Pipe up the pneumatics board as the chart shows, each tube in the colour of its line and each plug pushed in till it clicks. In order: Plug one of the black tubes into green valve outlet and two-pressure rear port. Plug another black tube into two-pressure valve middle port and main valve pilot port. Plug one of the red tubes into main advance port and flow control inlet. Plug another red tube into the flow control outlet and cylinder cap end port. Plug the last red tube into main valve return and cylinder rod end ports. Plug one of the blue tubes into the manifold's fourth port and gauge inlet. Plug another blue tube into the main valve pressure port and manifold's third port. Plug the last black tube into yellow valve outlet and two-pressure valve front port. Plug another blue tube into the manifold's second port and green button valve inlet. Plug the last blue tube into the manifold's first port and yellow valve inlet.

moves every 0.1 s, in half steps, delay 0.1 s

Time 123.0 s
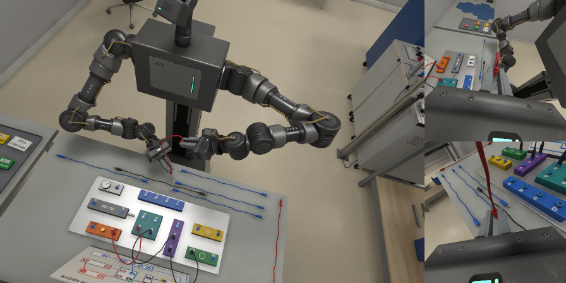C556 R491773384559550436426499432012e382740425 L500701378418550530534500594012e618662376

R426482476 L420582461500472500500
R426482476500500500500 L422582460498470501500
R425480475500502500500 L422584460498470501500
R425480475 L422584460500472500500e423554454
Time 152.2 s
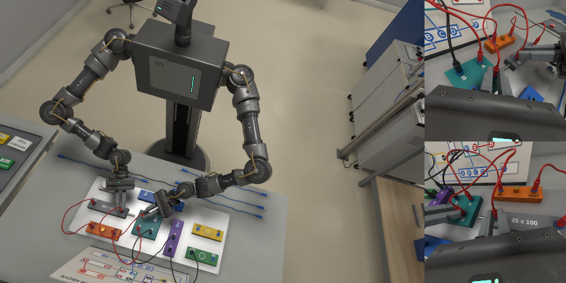C556 R443776338508550414400501491012e374725419 L466777332420546462457500590012e577713360

hold
hold
R500496500500502500514 L501496502500500500515
R500496500500502500513 L501496502500500500513
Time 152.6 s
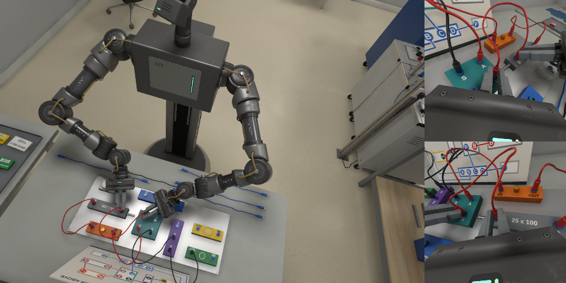C556 R443776338508552415400501490012e373724419 L466777332420547462457500590012e577713360

hold
hold
hold
hold
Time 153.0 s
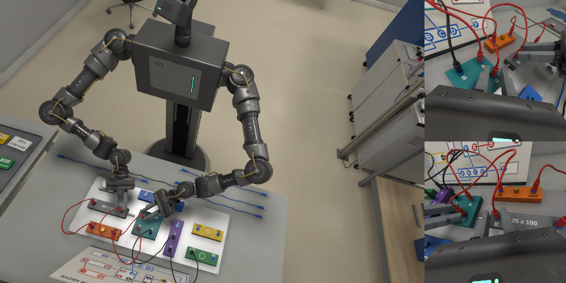C556 R443775337508552415400501491025e373724419 L467777332420547462457500590025e577712360

hold
hold
R498496511500500500514 L509494506500500500503
R500490524500498500500 L519488513
R510482545500494500500 L533478528499502496500
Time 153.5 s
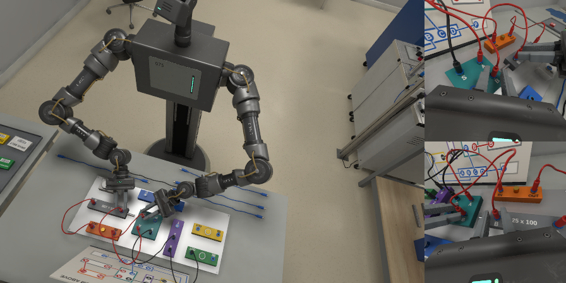C556 R443775338508552415400501491025e373724419 L467776332420547462457500590025e578712360

R525474559500488500500 L540466542500504490494
R544472572498480501500e487490507 L540448560502506482500e535432490
R562472576497474500500 L536440570503508476500e520412483
R576482578499468498500 L537442569503510470500e509402481
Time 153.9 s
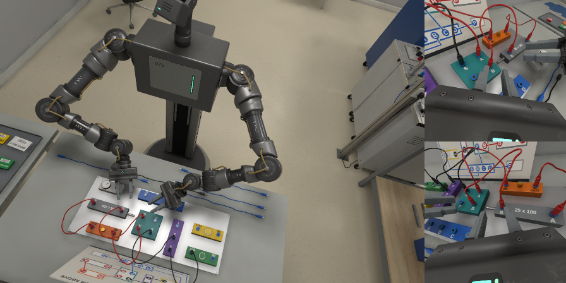C556 R448770350515552416401500483039e370723421 L475770341423552464459502591022e586704360

R582496577499466498500 L548456559504512468500
R585512577497464500500 L567476535504512465500
R586524579498464501500 L586496517505512462500
R581526575498468501500 L603510503504512460500
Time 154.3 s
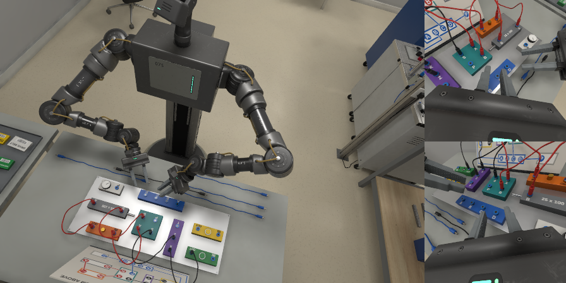C556 R464769366535550421408500460039e372727422 L485760352433569471468509594022e588685357

R569522566499472498500e523532505 L610520495504512460500e525438511
R553518550499478498500e518520502 L614524487505512459500e525446514
R534510534500484500500 L614524484505512459500e528466515
R517506517 L614524484505512459500e530484515
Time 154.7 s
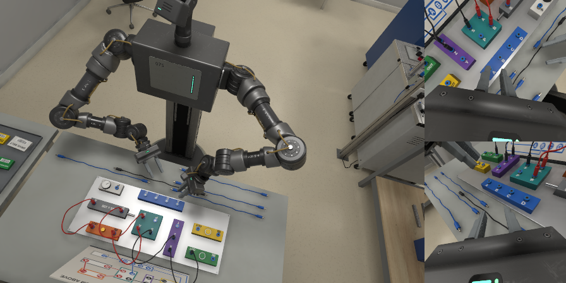C556 R480774380551550430419500441039e378735424 L509764352455587479481514597022e596672360

L616524486504512460500
L616522486504512460500e524496513
L616522486504512460500e517498510
L616520486504512460500e513496508
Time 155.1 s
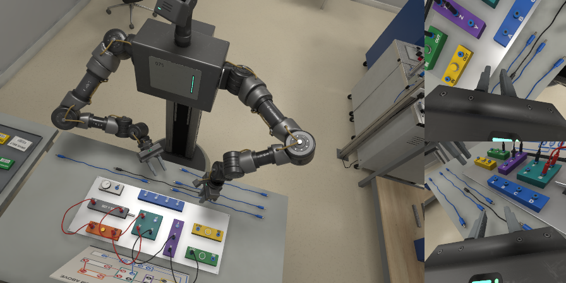C556 R481775382552550431420500440039e378735424 L530768349475595483492515598022e601671363

L614518484504512460500e512502506
L617518485505512459500e511510505
L617518485504512460500e508508504
L619516484504512460500e504500502
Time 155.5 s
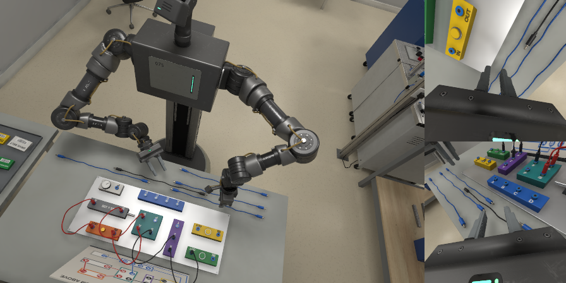C556 R481775382552550431420500440039e378735424 L553772346500599487504513599022e605671365

L618514482504512460500e496498498
L618512482502512459500
L616512483504512460500
L610512485503512463500
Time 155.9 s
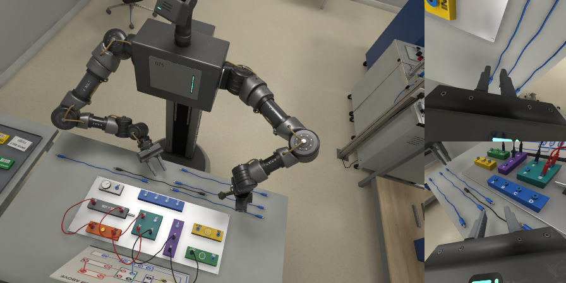C556 R481775382552550431420500440039e378735424 L580775343529595488517507598022e605672365

R501500502 L597512487503510466500
L572508490501508474500
L547504493502506482500
L523502498
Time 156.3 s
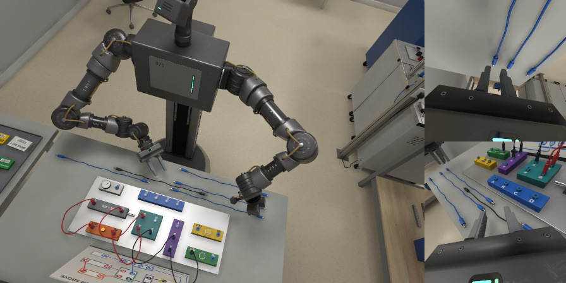C556 R481775382552550431420500440039e378735424 L597777340545588488524501597022e605674365

hold
L502500499
hold
hold
L499508498
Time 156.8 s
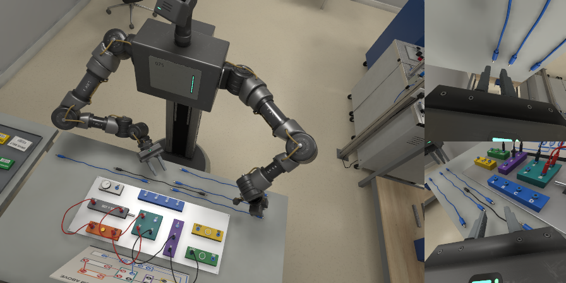C556 R481775382552550431420500440039e378735424 L600777340548587487526500597022e605675365

L498520497
L499534496500502500500
L501542494
L502538496
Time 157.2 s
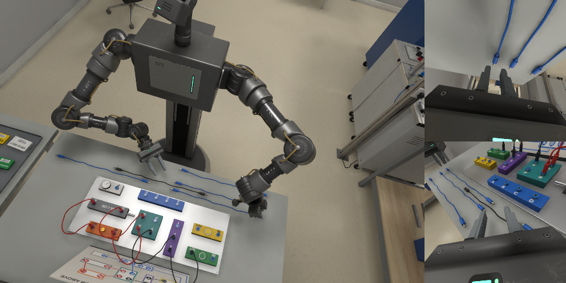C556 R481775382552550431420500440039e378735424 L600781339549587487526500597022e604677364

L502530499
L500522500e503518500
L500514500e505520504
hold
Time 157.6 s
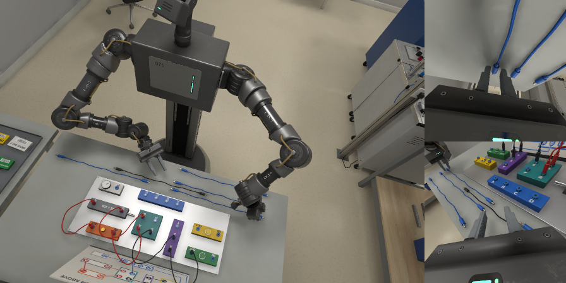C556 R481775382552550431420500440039e378735424 L600788339548587487526500596022e603682363

L500502500
hold
hold
L500498500500500500478
hold
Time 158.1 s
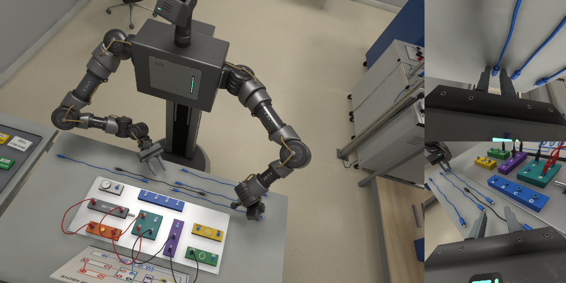C556 R481775382552550431420500440039e378735424 L600789339548587487526500596022e603684364

L500500500
hold
hold
hold
hold
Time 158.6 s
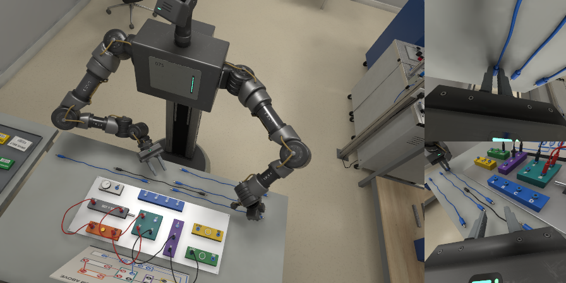C556 R481775382552550431420500440039e378735424 L600789339548587487526500596012e603684364

hold
L498490501
L495478503
L482460506500500507500
L464448511503500515500
L441436518507500527500
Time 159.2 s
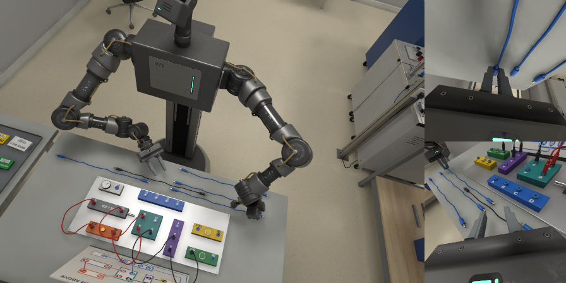C556 R481775382552550431420500440039e378735424 L597783339545588487527500596012e606679365

L425432522509498533500
L414428525510498537500
L411428527511498539500
L411428527511498539500
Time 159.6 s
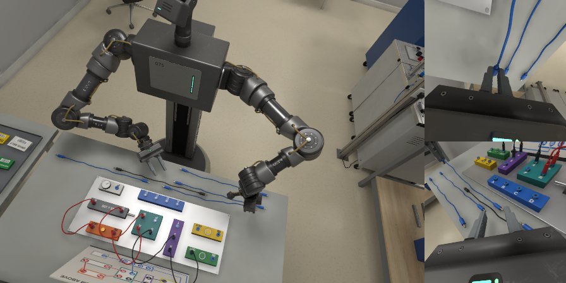C556 R481775382552550431420500440039e378735424 L582769344524597492526501597012e613670371

L407428525511498539500e524466523
L404430527511500539500e516468518
L399432528511500539500
L396436530510498537500
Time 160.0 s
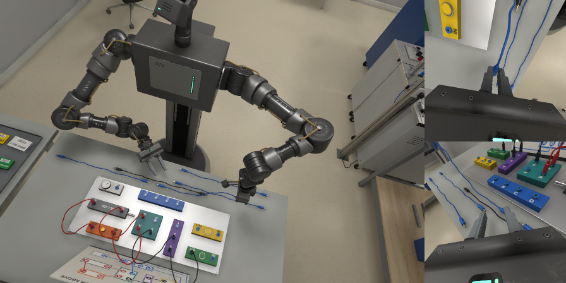C556 R481775382552550431420500440039e378735424 L565756349500600498525502597012e616665374

L392440531510498537500
L392442531510500537500
L390440532510500537500e496494498
L390440532510498537500e492492496
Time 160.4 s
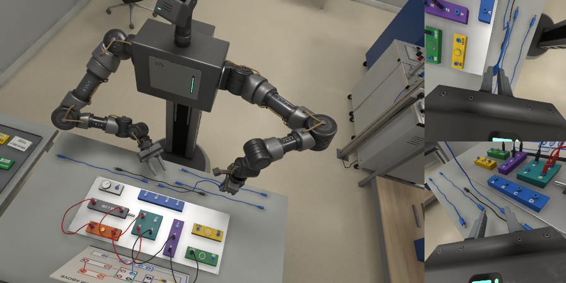C556 R481775382552550431420500440039e378735424 L541742356472596505524502597012e616662374

L389440530510498537500
L391440529510500537500
L393440530510500537500
L407442528510498537500
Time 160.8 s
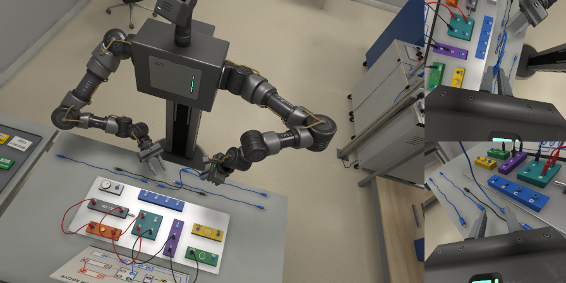C556 R481775382552550431420500440039e378735424 L522731361451587510522502597012e614662373

L419442524511498539500
L440444519509498540500e516524508
L460448514509498540500e526524519
L476448507510498537500e532530521
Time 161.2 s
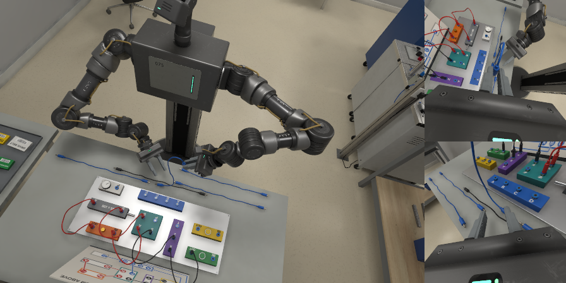C556 R481775382552550431420500440039e378735424 L505719366431571514521501598012e614665372

L483448504509500533500e528526519
L491450501506500523500
L493452500502500513500
L494452499
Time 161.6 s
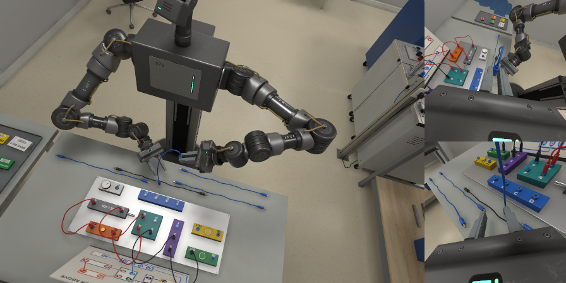C556 R481775382552550431420500440039e378735424 L501709367417553517520500598012e620669376

L497452500
L500456500501500502500
L500460500
L500468500
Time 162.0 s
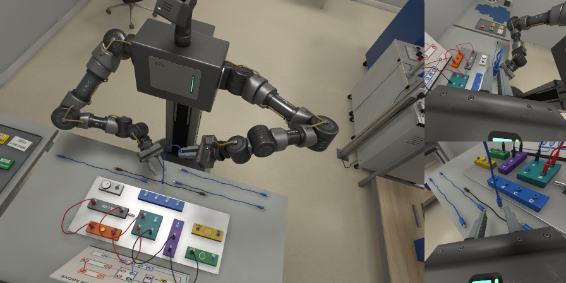C556 R481775382552550431420500440039e378735424 L501699367415550517520500598012e620666377

L500478500
L500488500
hold
hold
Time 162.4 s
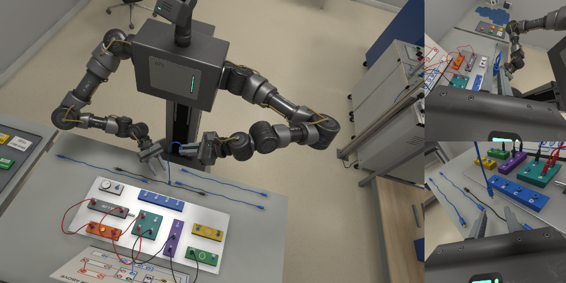C556 R481775382552550431420500440039e378735424 L501694367415550517520500598012e620665377

hold
hold
hold
hold
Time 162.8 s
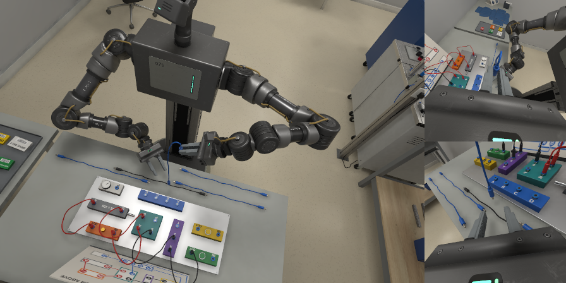C556 R481775382552550431420500440039e378735424 L501694367415550518520500598012e620664377

R507498490
R518498480
R530496466
R537496459
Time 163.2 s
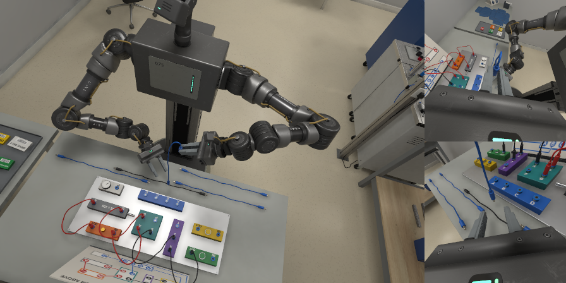C556 R483774379552550431420500440039e381734420 L501694367415550517520500598012e620665377

R536496457
R529498465
R520500476
R512500486
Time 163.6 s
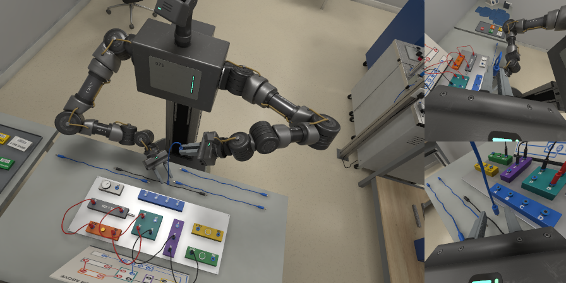C556 R490774371552550431420500440039e387731413 L501694367415550518520500598012e620665377

R505498494
hold
hold
hold
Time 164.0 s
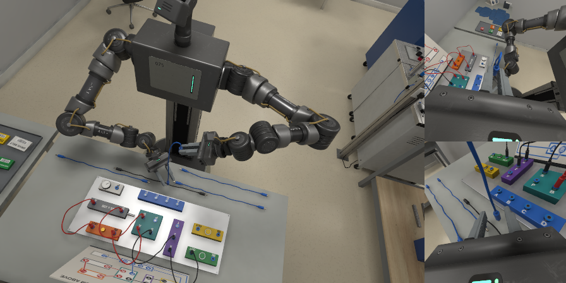C556 R492774370552550431420500440039e388730412 L501694367415550518520500598012e620665377

R500500500500498500461
hold
hold
hold
hold
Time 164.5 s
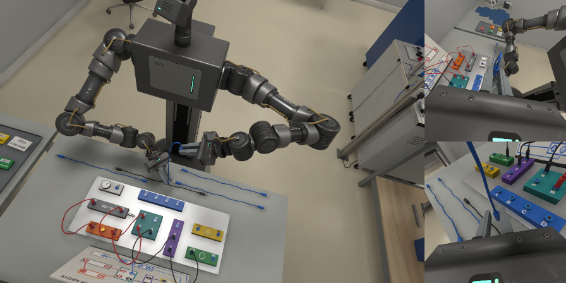C556 R492774369553550431421500439012e388730412 L501694367415550518520500598012e620665377

hold
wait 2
R488496501500502500500 L493512500500498500500
R473492500 L482528498500494500500
R450484499500502500500e457476511 L469550495500490500500
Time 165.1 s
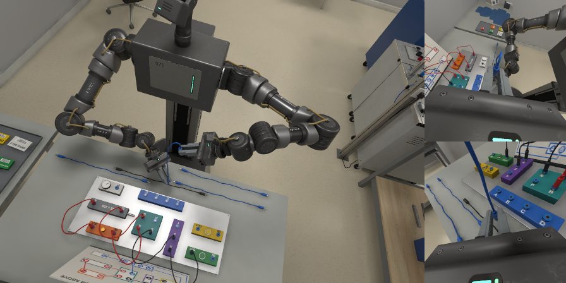C556 R490773370552550431420500440012e387730412 L500696367415550517519500598012e620665377

R429478497500504500500e441464518 L458568493500488500500e469520471
R417474498500504500500e430456526 L450586492500486500500
R410472498500506500500e426452534 L444596491499484498500
R406472499500506500500e425448539 L444602491499482498500
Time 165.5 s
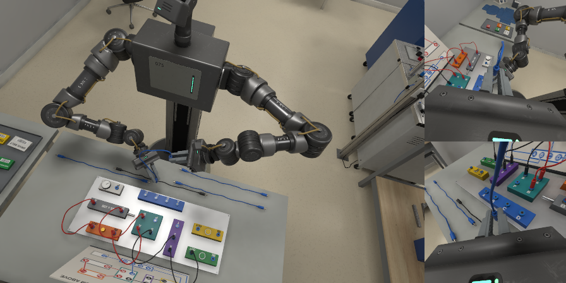C556 R475769369550550430419500442012e376723416 L491711365414550509511500599012e614669371

R408472495502506499500 L444600491500480500500
R411478492500506500500 L449600490500476500500
R417486491500508500500 L452600488500472500500
R425496488501510502500 L457600484500468500500
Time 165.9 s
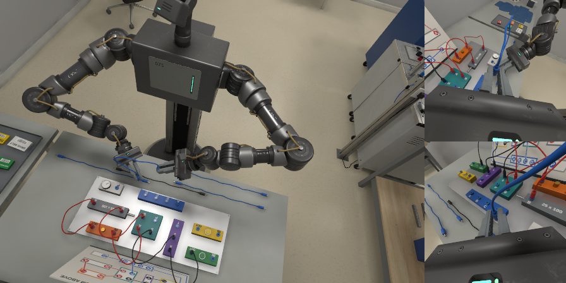C556 R456764368547550427416500446012e361712425 L480731363414551497496500600012e603682363

R430504484501512502500e469474529 L458602483500464500500e443586486
R433510482501512502500 L460602482500462497500e440590491
R436512482500512500500 L462598481500462497500e442600502
R446516487500510500500 L468592483500468500500e452596512
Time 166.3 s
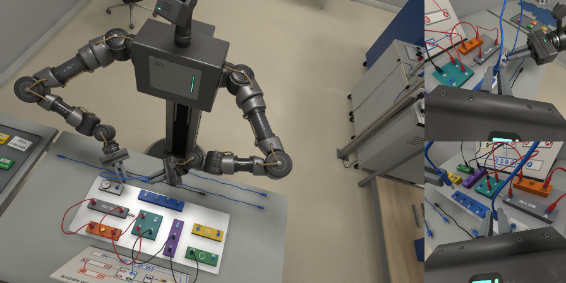C556 R440765364540551424412500453012e353707433 L470755359419552474469499595012e588705360

R459518490501508502500 L477580489498476501500
R478518494501506502500 L488562494500484500500
R490518497 L497546495500492500500
R497516500 L498532497
